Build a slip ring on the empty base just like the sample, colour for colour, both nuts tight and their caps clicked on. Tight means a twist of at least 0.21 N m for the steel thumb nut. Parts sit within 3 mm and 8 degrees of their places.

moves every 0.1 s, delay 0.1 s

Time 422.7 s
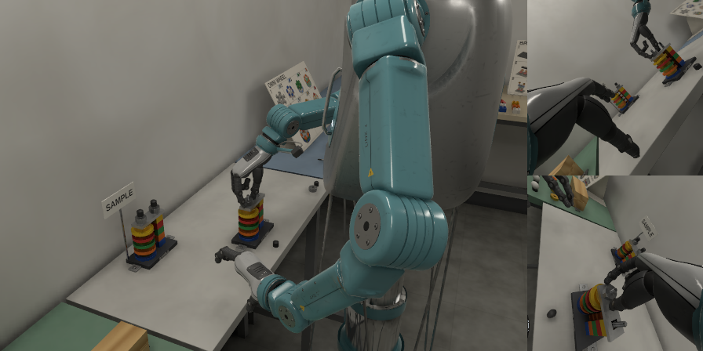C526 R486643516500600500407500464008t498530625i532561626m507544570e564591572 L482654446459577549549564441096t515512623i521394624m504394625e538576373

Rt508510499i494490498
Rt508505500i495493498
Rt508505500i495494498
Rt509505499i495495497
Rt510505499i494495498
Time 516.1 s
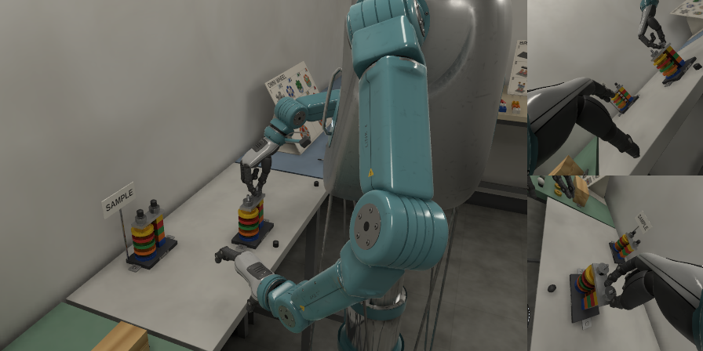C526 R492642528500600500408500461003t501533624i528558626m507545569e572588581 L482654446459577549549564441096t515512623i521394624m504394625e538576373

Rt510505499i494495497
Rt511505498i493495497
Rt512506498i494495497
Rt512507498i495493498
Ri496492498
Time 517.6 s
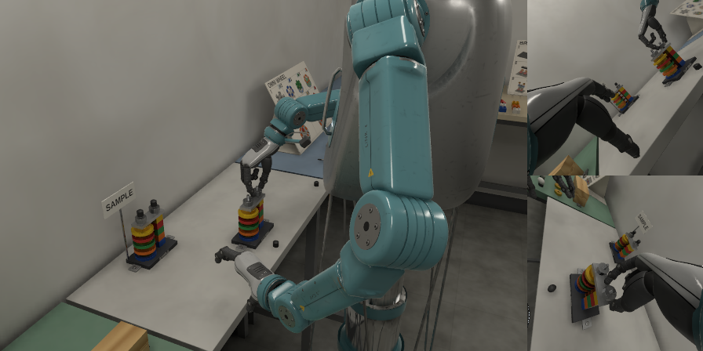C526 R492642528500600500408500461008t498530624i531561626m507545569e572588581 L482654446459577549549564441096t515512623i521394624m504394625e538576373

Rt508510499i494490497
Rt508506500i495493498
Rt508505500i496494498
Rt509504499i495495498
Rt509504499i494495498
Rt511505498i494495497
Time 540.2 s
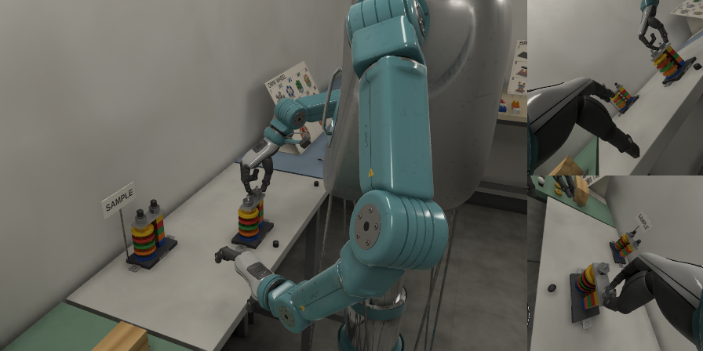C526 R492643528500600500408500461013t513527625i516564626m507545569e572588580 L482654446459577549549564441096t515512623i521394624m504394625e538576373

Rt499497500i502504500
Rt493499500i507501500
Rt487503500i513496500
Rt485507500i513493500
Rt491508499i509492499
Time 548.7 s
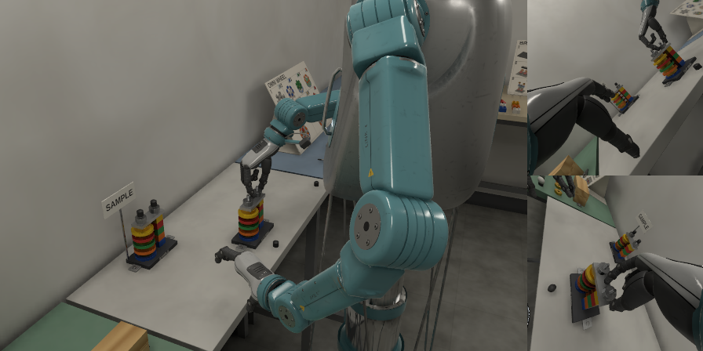C526 R492643528500600500408500461009t498529625i532561626m507545569e572589580 L482654446459577549549564441096t515512623i521394624m504394625e538576373

Rt509507500
Rt508505500
Rt508505499i495495498
Rt509505499
Rt510505498i494495497
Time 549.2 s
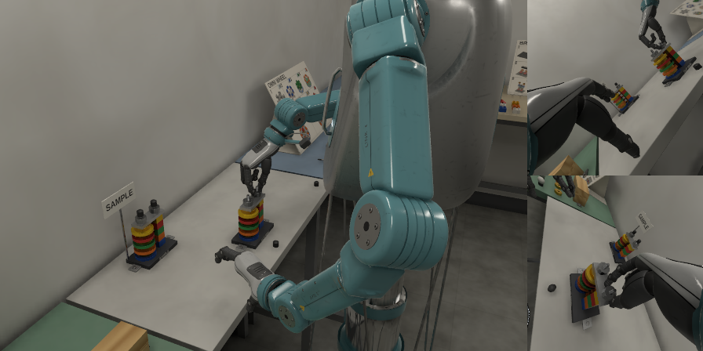C526 R491643528500600500408500461004t501533624i528558626m507545569e572589580 L482654446459577549549564441096t515512623i521394624m504394625e538576373

Rt510505498i494495497
Rt511506498i494494497
Rt511507498i495493497
Ri496493498
Rt504500500i496501500
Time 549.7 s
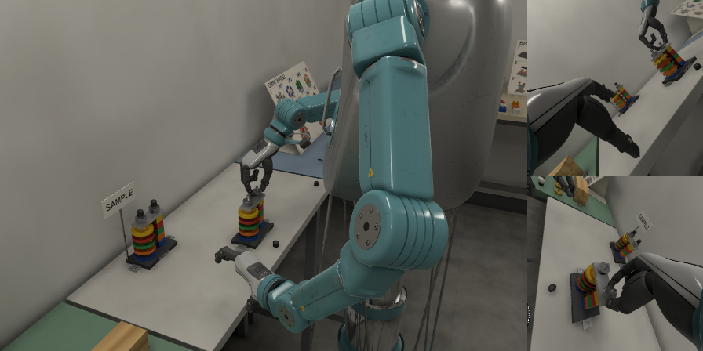C526 R491643528500600500408500461011t509528624i520562625m507545569e572589580 L482654446459577549549564441096t515512623i521394624m504394625e538576373

Rt502498500i498503500
Rt501496500i500505500
Rt499497500i502504500
Rt493499500i507501500
Rt488504500i511496500
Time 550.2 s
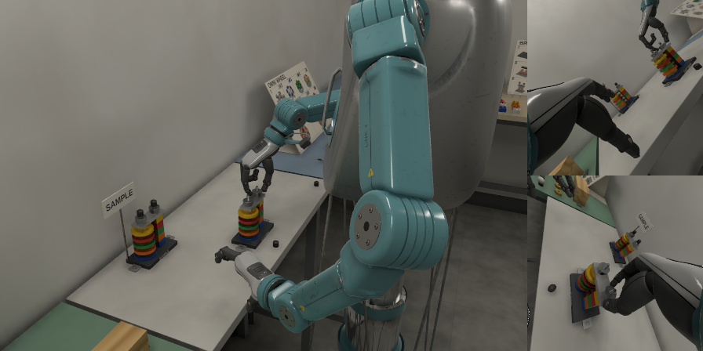C526 R491643528500600500408500461018t512524624i517568626m507545569e572589580 L482654446459577549549564441096t515512623i521394624m504394625e538576373

Rt487507500i513493500
Rt492508500i508492500
Rt499509500i501492499
Rt505510499i495491498
Rt508510499i494491497
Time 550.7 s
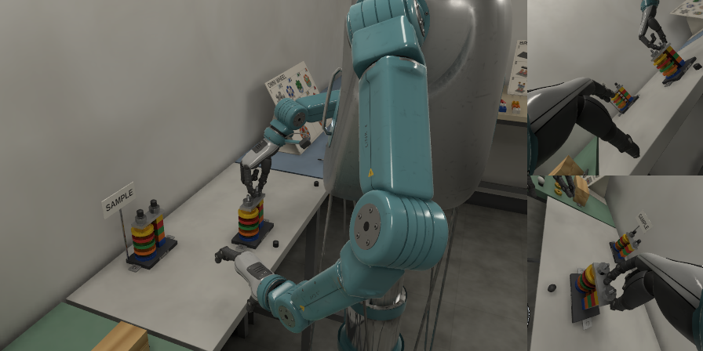C526 R491643528500600500408500461006t498531624i531559626m507545569e572589580 L482654446459577549549564441096t515512623i521394624m504394625e538576373

Rt508505499i495494498
R500500500
hold
Rt507505500i497494498
Rt508505500i497495498
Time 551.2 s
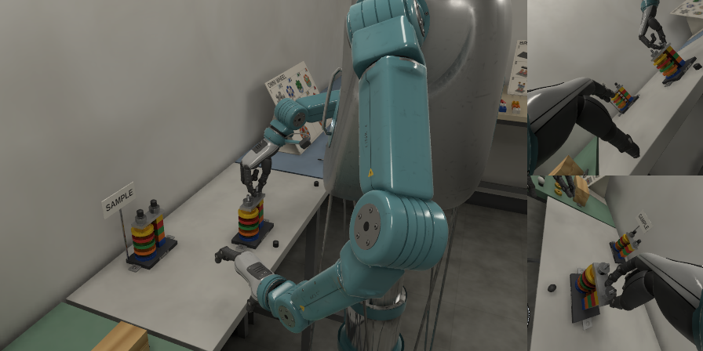C526 R491643528500600500408500461004t501533624i527558625m507545569e572589580 L482654446459577549549564441096t515512623i521394624m504394625e538576373

hold
Ri497494498
Ri497494498
hold
Rt505506499i498494498
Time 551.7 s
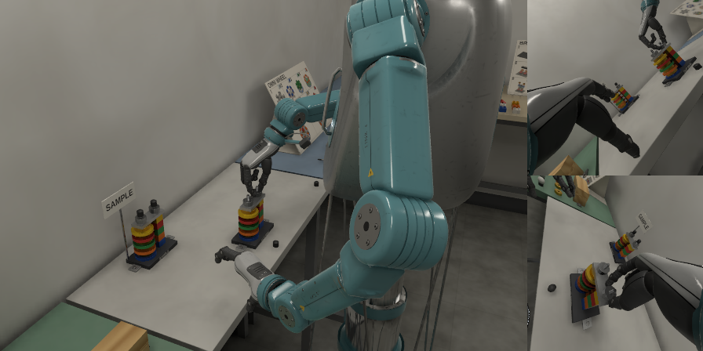C526 R491643528500600500408500461006t503532624i526559626m507545569e572589580 L482654446459577549549564441096t515512623i521394624m504394625e538576373

Rt501501499i500499499
Rt498496500i503504500
Rt499496500i502505500
Rt503495500i498506500
Rt508494500i493505500
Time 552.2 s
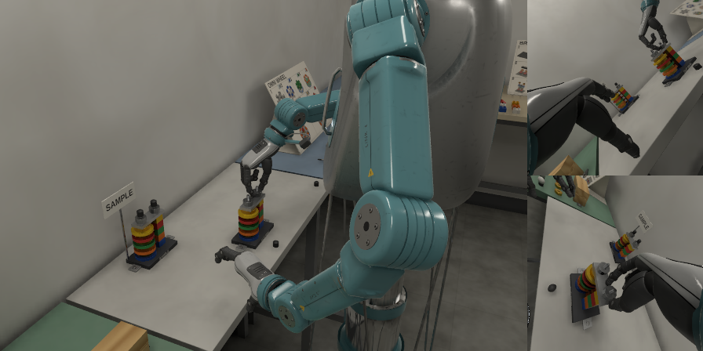C526 R492643528500600500408500461010t502529624i528563625m507545569e572589580 L482654446459577549549564441096t515512623i521394624m504394625e538576373

Rt511495500i489504500
Rt499500500i501500500
Rt499501500i501500500m500500501
Rt504500500i497502500m499499504
Rt508499500i493503500m499499505
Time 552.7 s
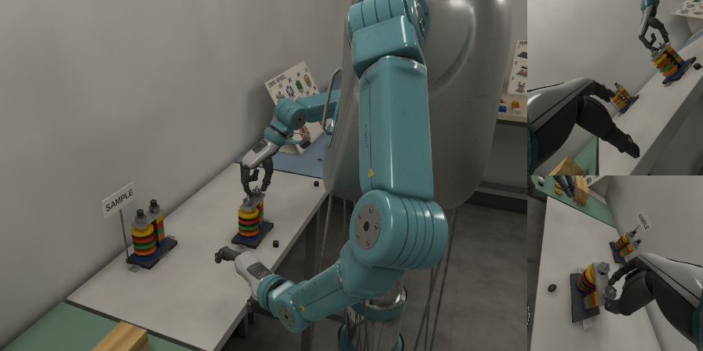C526 R492643528500600500408500461017t507525624i523567626m507545570e572589580 L482654446459577549549564441096t515512623i521394624m504394625e538576373

Rt506506500i494500500
Rt503505500i497496500
Rt501502500i499495500
Rt501499500i500494500
Ri500494500
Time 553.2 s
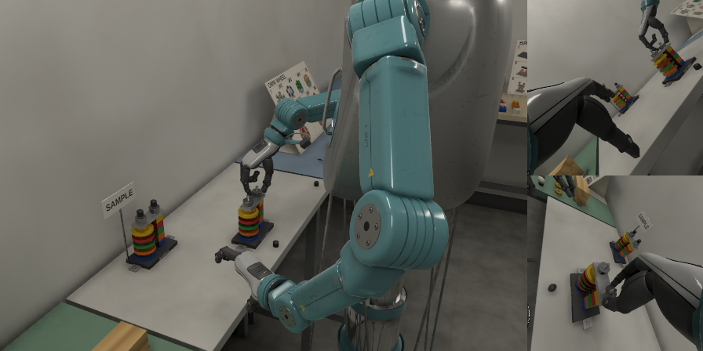C526 R492643528500600500408500461014t515526625i515566626m506543574e572589580 L482654446459577549549564441096t515512623i521394624m504394625e538576373

Rt501504499i500497499
Rt501509498i501495498m500500498
Rt501511498i501493498m500500497
Ri501493498
Rt500509498m500500497
Rt500508498i501492498m500500497
Rm500500497
Rm500500497
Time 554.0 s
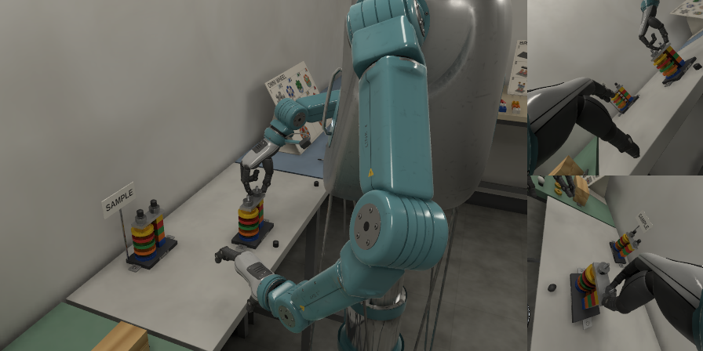C526 R492643528500600500408500461012t515527624i516564626m506544570e572589580 L482654446459577549549564441096t515512623i521394624m504394625e538576373

hold
Rm500500497
hold
Rm500500497
hold
Rm500501498
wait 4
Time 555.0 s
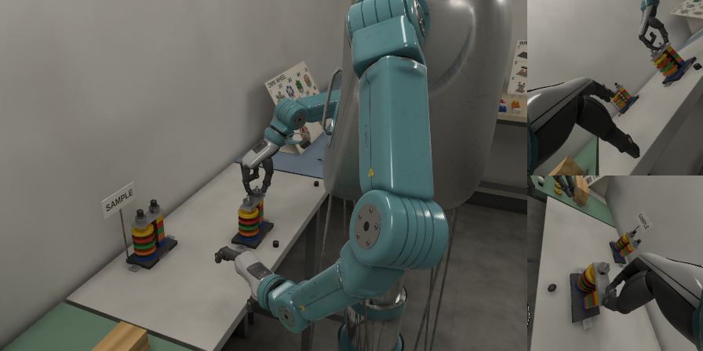C526 R492643528500600500408500461013t515527624i515564626m506545563e572589580 L482654446459577549549564441096t515512623i521394624m504394625e538576373

Rt501506499i501494499m500500501
Rt500497500i500503500m500500502
Rt499495500i501505500m500500503
Rt494497500i505503500m500500503
Rt488501500i511499500
Rt485506500i514494500m500500502
Rt488508500i512493500
Rt496508500i505492500m500500502
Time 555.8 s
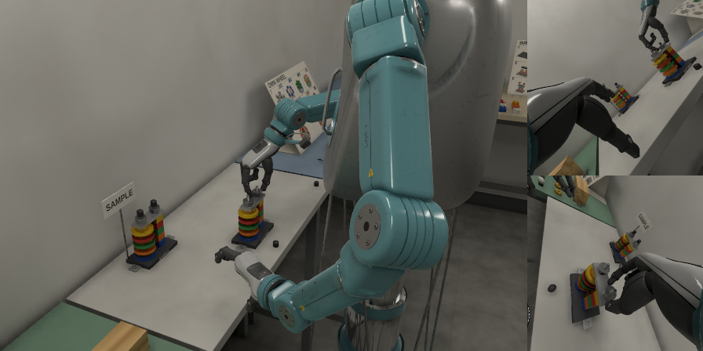C526 R492643528500600500408500461015t504525625i527566626m506545567e572589580 L482654446459577549549564441096t515512623i521394624m504394625e538576373

Rt503509500i497491499
Rt508510499i494490497
Rt508506500i494493498
Rt508505500
Rt509505499i495495498m500500501
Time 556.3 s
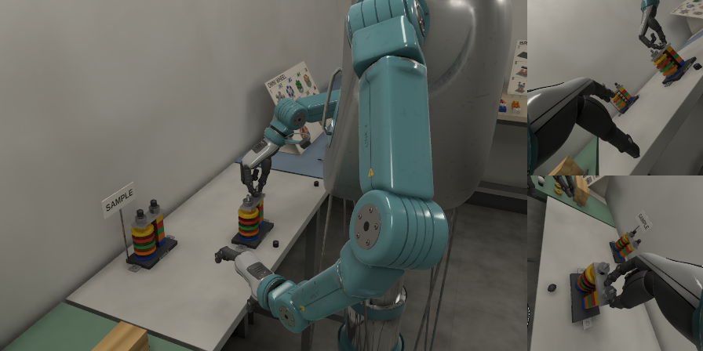C526 R492643528500600500408500461004t501533625i529558626m506545569e572589580 L482654446459577549549564441096t515512623i521394624m504394625e538576373

Rt510505499i495495498
Rt511505498i494495497
Rt512506498i493495497
Rt512507498i493494497
Rt511508498i493493498
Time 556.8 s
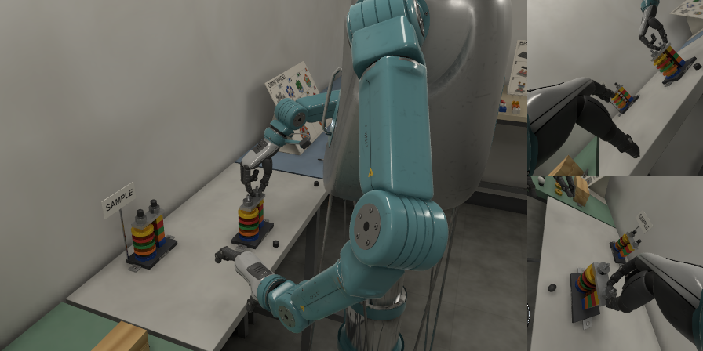C526 R492643528500600500408500461010t508528624i522562626m506545570e572589580 L482654446459577549549564441096t515512623i521394624m504394625e538576373

Rt509509498
Rt505500500i497501500
Rt503497500i499503500
Rt501495500i499505500
Rt497497499i502504499
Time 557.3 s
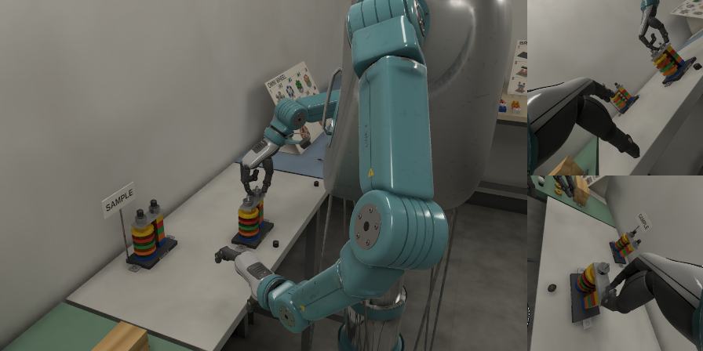C526 R492643528500600500408500461015t517525625i515566626m506545570e572589580 L482654446459577549549564441096t515512623i521394624m504394625e538576373

Rt490499499i508501499
Rt485504500i514496500
Rt485508500i515493500
Rt491509500i509492500
Rt499509500i500491499
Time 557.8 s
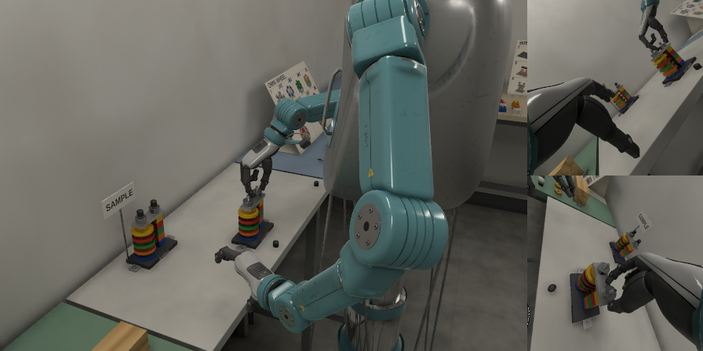C526 R492643528500600500408500461012t500528625i531563626m506545570e572589580 L482654446459577549549564441096t515512623i521394624m504394625e538576373

Rt506510499i495490498
Rt508509499i494490498
Rt508505500i495494499
Rt508505500i495495498
Rt509505499i494495497
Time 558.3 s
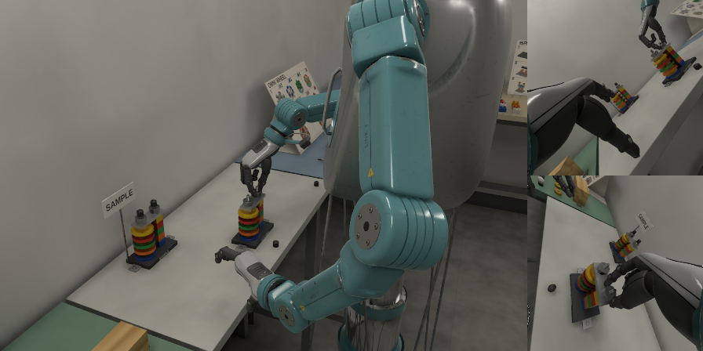C526 R492643528500600500408500461003t501533624i529557626m506545570e572589580 L482654446459577549549564441096t515512623i521394624m504394625e538576373

Rt511505498i494496497
Rt512505498i494495497
Rt512506498i493494497
R500500500t511507498i493493498
Rt510509498
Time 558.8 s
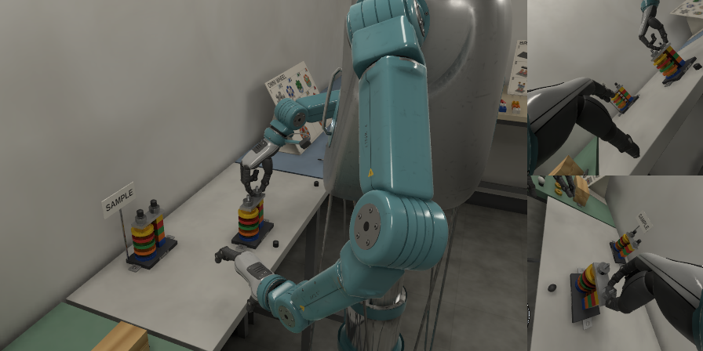C526 R492643528500600500408500461011t508528624i521562625m506545570e572589580 L482654446459577549549564441096t515512623i521394624m504394625e538576373

Rt508510498
Rt504498500i499502500
Rt502496500i499505500
Rt500496500
Rt493498500i505503500
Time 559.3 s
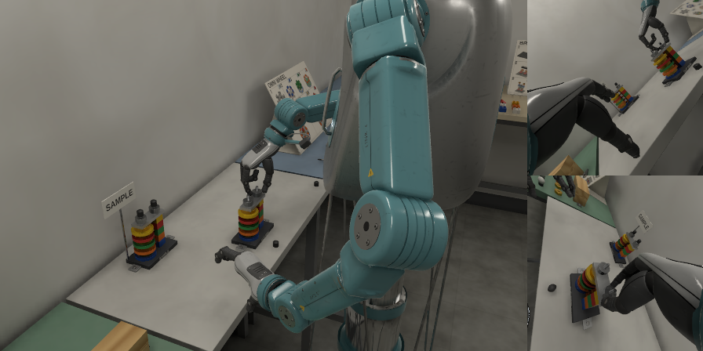C526 R492643528500600500408500461015t516525625i515566626m506545570e572589580 L482654446459577549549564441096t515512623i521394624m504394625e538576373

Rt486502500i512498500
Rt484506500i516494500
Rt488508500i512492500
Rt497509499i504492499
Rt504510499i497490498
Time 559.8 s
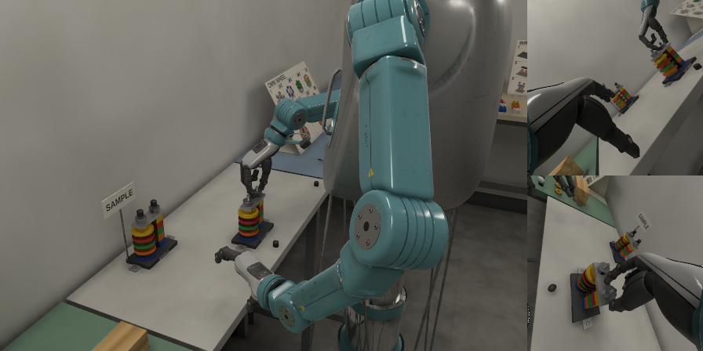C526 R492643528500600500408500461010t499529625i532562626m506545570e572589580 L482654446459577549549564441096t515512623i521394624m504394625e538576373

Rt508510499i494490497
Rt508506500i495493498
Rt508505500i495495498
Rt508505499i494495498
Rt510504499i494495498
Rt511505499i493495498
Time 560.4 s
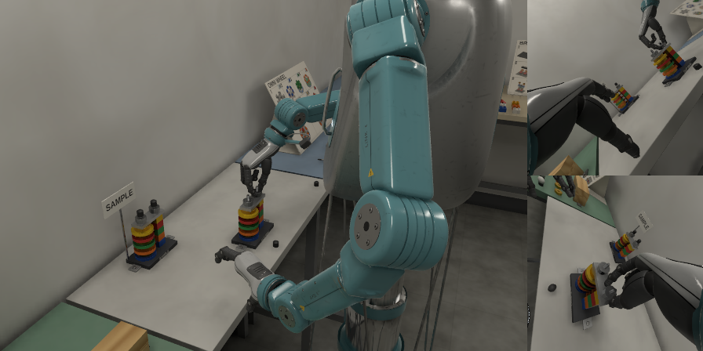C526 R492643528500600500408500461005t502532624i528558625m506545570e572589580 L482654446459577549549564441096t515512623i521394624m504394625e538576373

Rt512506498i493495497
Rt512507498i493494497
Rt511508497i494493497
R500500500t509509498i497492498
Rt505499500i498501500
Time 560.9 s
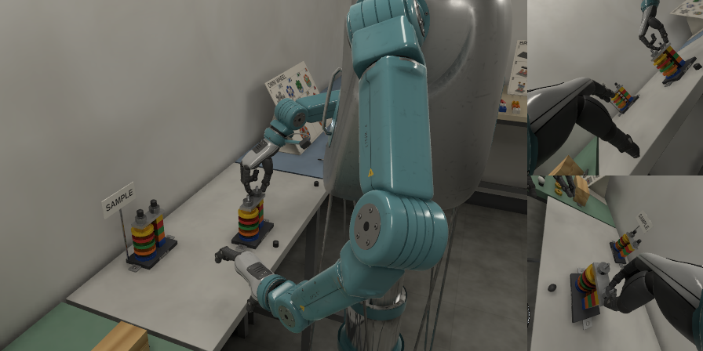C526 R492643528500600500408500461012t512527625i517563625m506545570e572589580 L482654446459577549549564441096t515512623i521394624m504394625e538576373

Rt503496500i499504500
Rt501496500i499505500
Rt496497500i503503500
Rt489500500i510500500
Rt484505500i515495500
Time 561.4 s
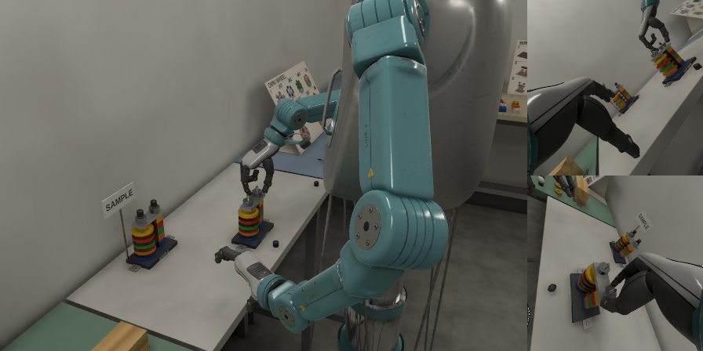C526 R492643528500600500408500461019t516523625i516568626m506545570e572589580 L482654446459577549549564441096t515512623i521394624m504394625e538576373

Rt485508500i514493500
Rt492509500i506492500
Rt501510500i499491499
Rt507510499i494490498
Rt509506500
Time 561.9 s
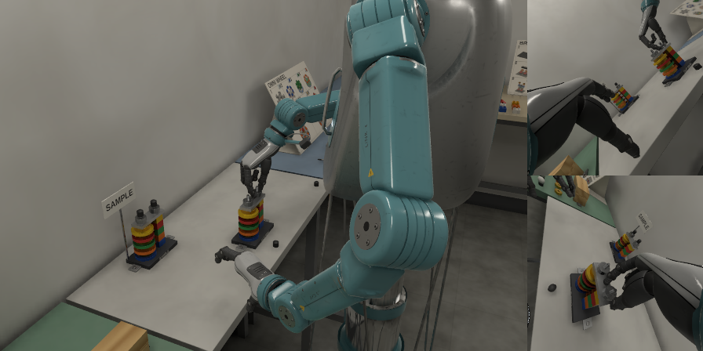C526 R492643528500600500408500461005t499532625i531559626m506545570e572589580 L482654446459577549549564441096t515512623i521394624m504394625e538576373

Rt508505499i495494498
Rt508505499i495495498
Rt509504499i494495498
Rt511505498i494495497
Rt512505498i494495497
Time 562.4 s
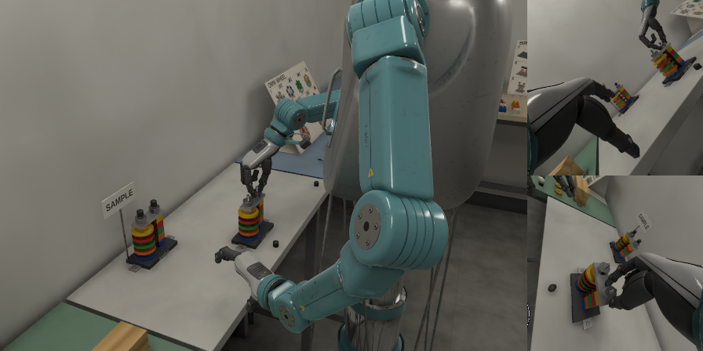C526 R492643528500600500408500461006t503531624i526559626m506545570e572589580 L482654446459577549549564441096t515512623i521394624m504394625e538576373

Rt512507498i494494497
Rt511508498i494493498
R500500500t509509498i495492498
Rt505500500i496501500
Rt503498500i498503500
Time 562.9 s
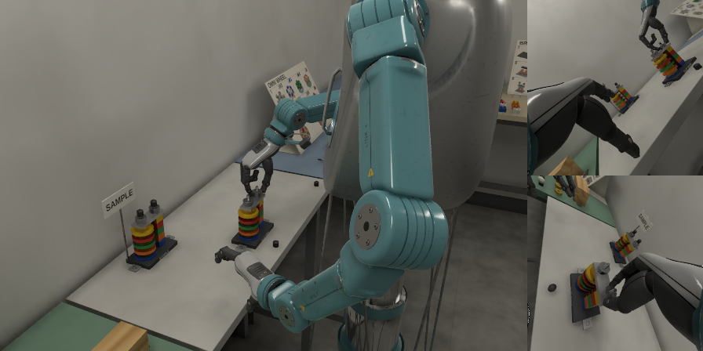C526 R492643528500600500408500461012t514527625i517564626m506545570e572589580 L482654446459577549549564441096t515512623i521394624m504394625e538576373

Rt502495500i499505500
Rt499496500i501504500
Rt492498500i507501500
Rt485503500i513497500
Rt484508499i515493499
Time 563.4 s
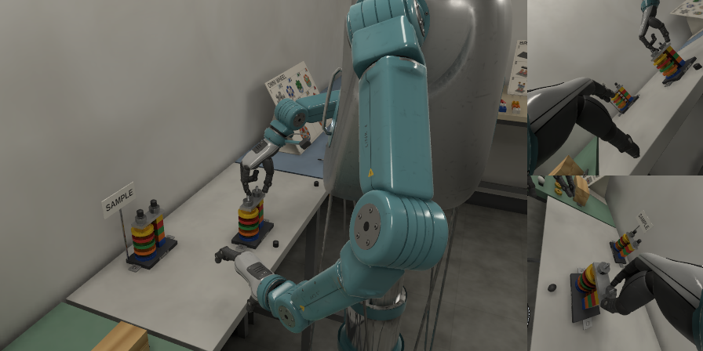C526 R492643528500600500408500461019t514522625i517568626m506545570e572589580 L482654446459577549549564441096t515512623i521394624m504394625e538576373

Rt489509499i510492499
Rt498509500i502492499
Rt505510500i496491499
Rt508510499i494490498
Rt508506500i495494499
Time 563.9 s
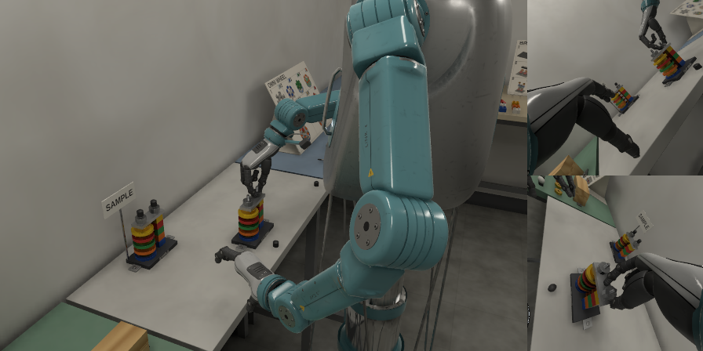C526 R492643528500600500408500461004t500533624i530558625m506545570e572589580 L482654446459577549549564441096t515512623i521394624m504394625e538576373

Rt508505500
Rt509504499i495495497
Rt510504499i494495497
Rt511505498i493495497
Rt512506498i493495497
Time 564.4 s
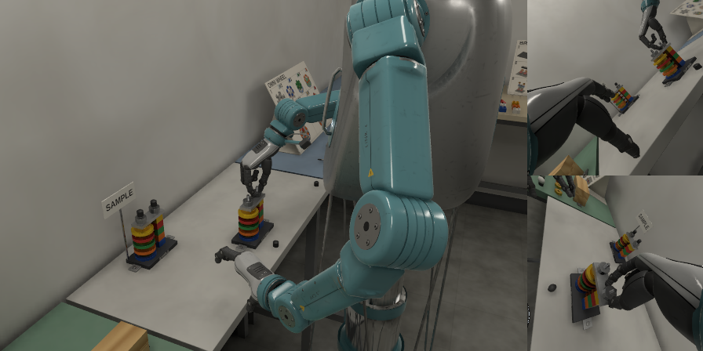C526 R492643528500600500408500461007t503531624i526560626m506545570e572589580 L482654446459577549549564441096t515512623i521394624m504394625e538576373

Rt512507498i494494498
Rt511508498i495492498
Rt509509498i497492498
Rt504499500i498502500
Rt502496500i499505500
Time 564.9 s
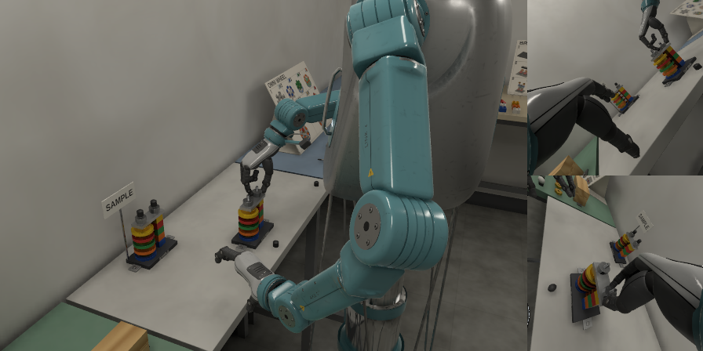C526 R492643528500600500408500461012t515527625i516564626m506545570e572589580 L482654446459577549549564441096t515512623i521394624m504394625e538576373

Rt500496500
Rt495497500i504503500
Rt488501500i511499500
Rt483506500i515494500
Rt486508500i513492500
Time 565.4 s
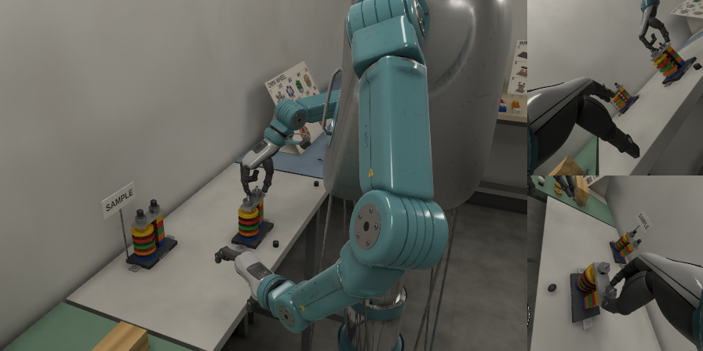C526 R492643528500600500408500461019t511523625i520568626m506545570e572589580 L482654446459577549549564441096t515512623i521394624m504394625e538576373

Rt494509499i505492499
Rt503510499i498491498
Rt508510499i494490498
Rt509506500
Rt508505500i495494498
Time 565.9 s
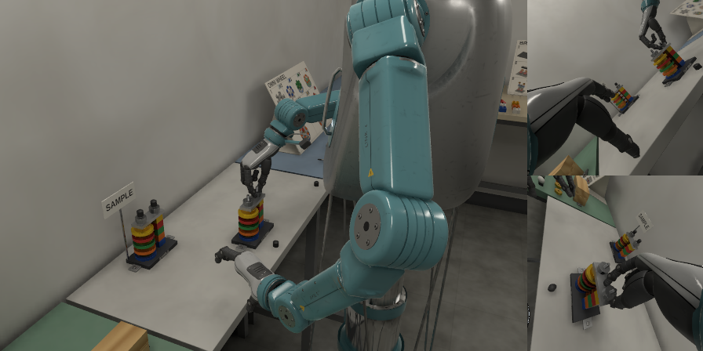C526 R492643528500600500408500461003t500533624i530557625m506545570e572589580 L482654446459577549549564441096t515512623i521394624m504394625e538576373

Rt509505499
Rt510504499i494495497
Rt511505498i493496497
Rt512505498i493495497
Rt512507498i493494498
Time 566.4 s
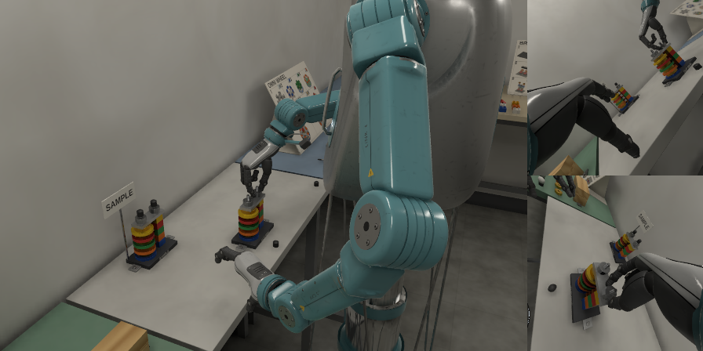C526 R492643528500600500408500461008t504530624i525560626m506545570e572589580 L482654446459577549549564441096t515512623i521394624m504394625e538576373

R500500500t511508498i494493498
Rt509509498
Rt505500500i497501500
Rt502495500i498505500
Rt502494500i499506500
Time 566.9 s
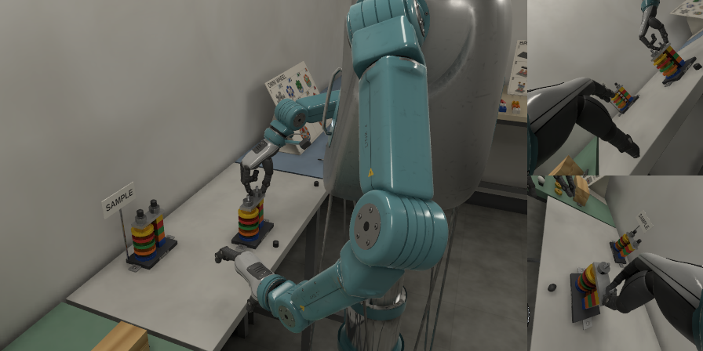C526 R492643528500600500408500461011t515528624i516563626m506545570e572589580 L482654446459577549549564441096t515512623i521394624m504394625e538576373

Rt498496500i502504500
Rt491499500i509501500
Rt484504500i514496500
Rt484508500i515493500
Rt490509500i508492500
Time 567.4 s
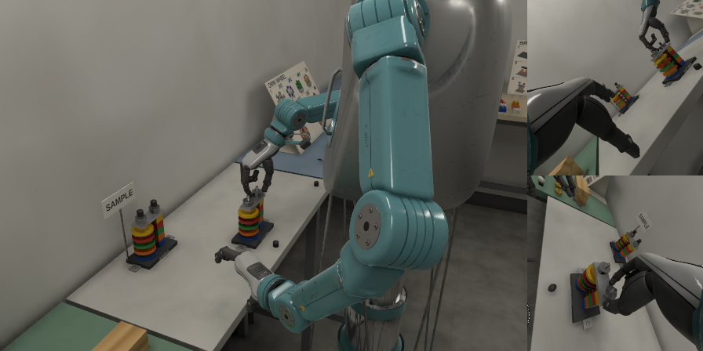C526 R492643528500600500408500461017t508524625i524567626m506545570e572589580 L482654446459577549549564441096t515512623i521394624m504394625e538576373

Rt500509500i501491499
Rt507510499i495490498
Rt508509499i494491498
Rt508505499i495494498
Rt508504500i495495498
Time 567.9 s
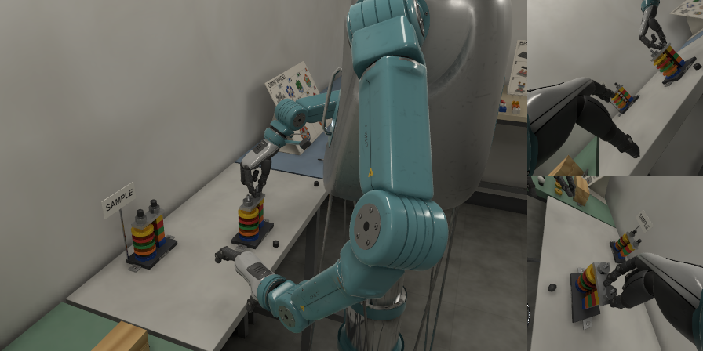C526 R492643528500600500408500461002t501534624i530557625m506545570e572589580 L482654446459577549549564441096t515512623i521394624m504394625e538576373

Rt509504499i494496497
Rt511504499i494496498
Rt512504499i493496498
Rt513505499i493495498
Rt514506499i494494498
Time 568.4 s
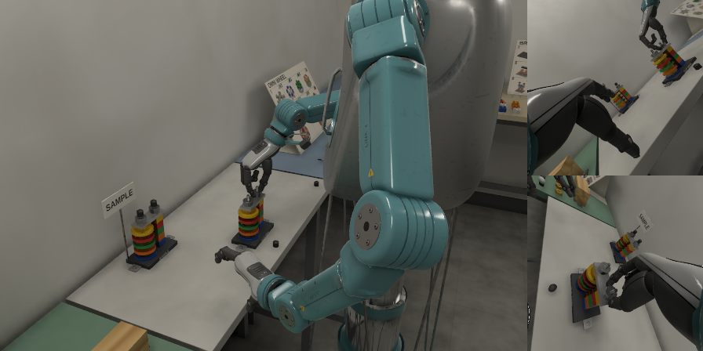C526 R492643528500600500408500460007t503531624i524560626m506545570e572589580 L482654446459577549549564441096t515512623i521394624m504394625e538576373

Rt514507498i495493497
Rt513508498
Rt508496500i498503500
Rt508493500i499506500
R502500497t505494500
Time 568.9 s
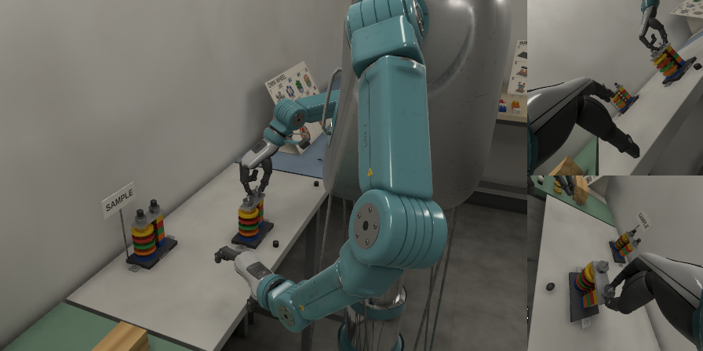C526 R491643529500600501408500460010t510529624i516563625m506545570e572588581 L482654446459577549549564441096t515512623i521394624m504394625e538576373

Rt495498500i505503500
Rt486502500i512498500
Rt484507500i516494500
Rt488509500i512492500
Rt497509500i504492499
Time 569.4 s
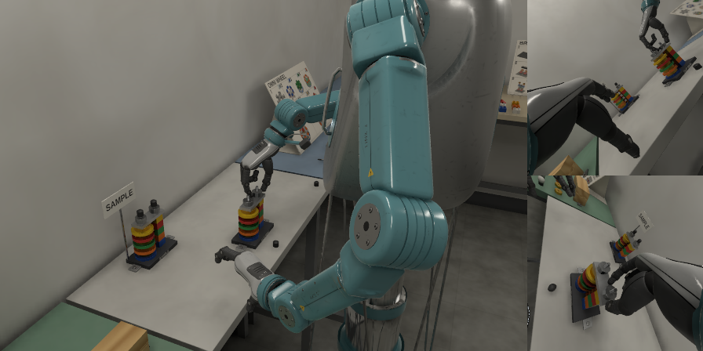C526 R492643528500600500408500461016t504525624i527566626m506545570e572589580 L482654446459577549549564441096t515512623i521394624m504394625e538576373

Rt504510500i497490499
Rt508510500i494490498
Rt508506500
Rt508505500i495495498
Rt508504499i494495498
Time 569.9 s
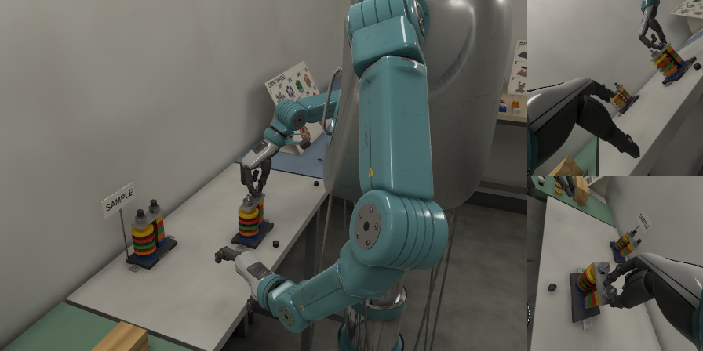C526 R492643528500600500408500461003t501534625i530557625m506545570e572589580 L482654446459577549549564441096t515512623i521394624m504394625e538576373

Rt510504499i494496498
Rt511504498i493496497
Rt513504498i493495497
Rt513505499i493494498
Rt514506499i494493498
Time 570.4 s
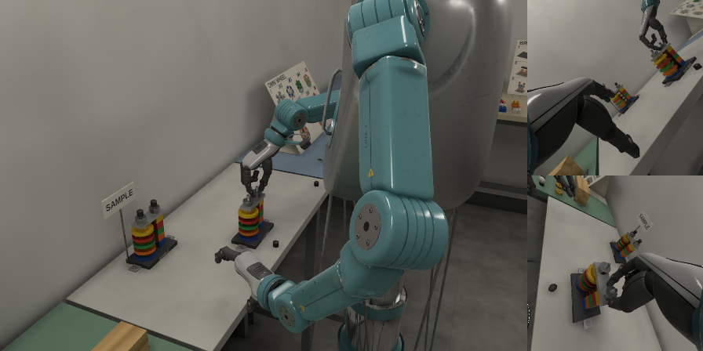C526 R492643528500600500408500460008t504530623i522561625m506545570e572589580 L482654446459577549549564441096t515512623i521394624m504394625e538576373

Rt514508499
Rt509507499i499493498
Rt507501499i499499499
Rt507495500i499505500
Rt507494500i499506500
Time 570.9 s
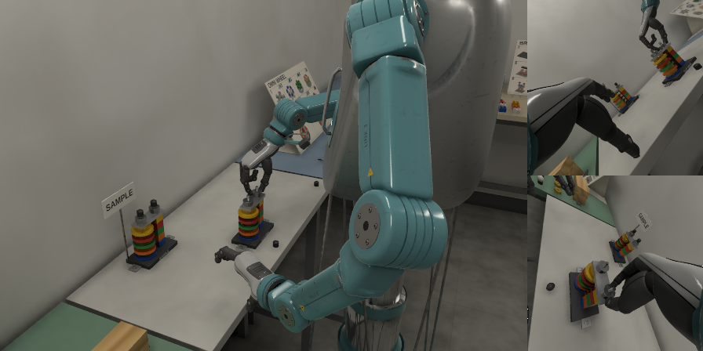C526 R491643529500600501408500460011t510528624i516563626m506545570e572588581 L482654446459577549549564441096t515512623i521394624m504394625e538576373

hold
Rt500498500i500502500
hold
Rt499499500i501500500
Rt500501500i500501500m500500501
Rt500501501m500499503
Rt499501501m500499504
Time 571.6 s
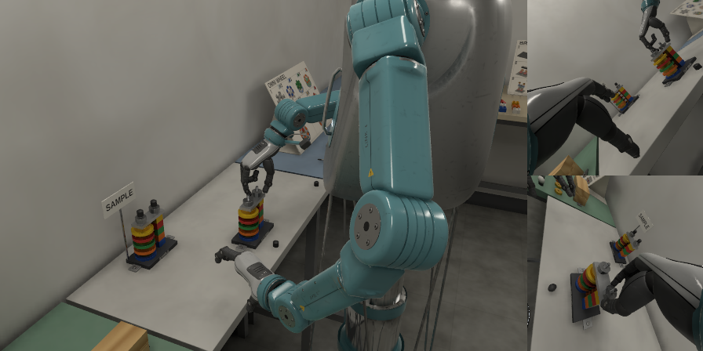C526 R492643528500600500408500461019t516522624i516569626m506545570e572589580 L482654446459577549549564441096t515512623i521394624m504394625e538576373

Rt499498501i500503500
Rt499498500
R500501500
R499501500
hold
